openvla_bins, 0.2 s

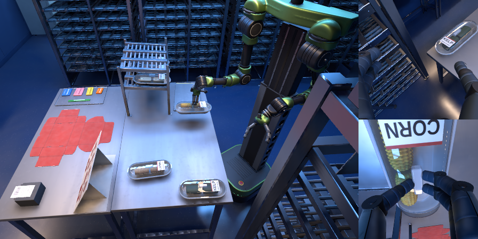R 113 -133 1734, -16 77 61, 10 63 -77, 10, tips 0 -14 144, 12 13 146, -12 13 146. L 449 109 1280, -37 90 -21, -75 -15 65, 116, tips 0 68 146, 12 -66 147, -12 -66 147. Base. Camera 1289, 0 -72 -69

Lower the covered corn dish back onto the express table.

125 145 122 128 128 128 0 128 128 128 128 128 128 128 128 128 128 128 128 128 128 128 235 128 128 128 128 128 128 128 128 128 128 128 128
